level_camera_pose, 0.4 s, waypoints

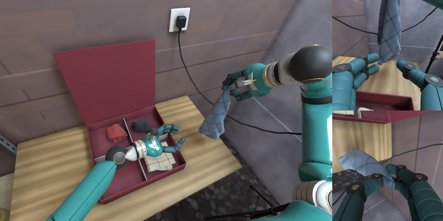R 241 344 411, -27 79 56, -34 -62 71, 0, tips 0 -5 146, 12 5 148, -12 2 147. L 90 524 332, 86 16 48, 49 0 -87, 30, tips 0 24 145, 12 -23 147, -12 -23 147. Base. Camera 1447, 6 75 65, 100 -8 0
R560586353473579556466438571000t500500500i500500500m500500500 L523631333586516548549500413030t500500500i500500500m500500500 B500500500

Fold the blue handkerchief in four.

Rt500513494i500488495m500491496 L520624331588502547547500412036t500503500i500497500m500497500
